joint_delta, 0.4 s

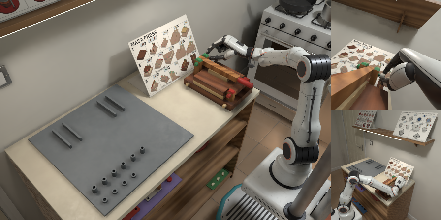R joints 37 15 110 89 72 -135, 708 -172 134, 68 39 -62, 66 3 75, 7, tips 21 46 177, 23 83 178, 9 64 89, -15 61 79, -31 59 72. Torso joints 330. Base. Camera -102 957 1070, 51 -49 -71, -69 -72 1

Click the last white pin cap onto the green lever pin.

R498498503503498500493t501510498i501490497m500500500r500500499l500500500 B500500500
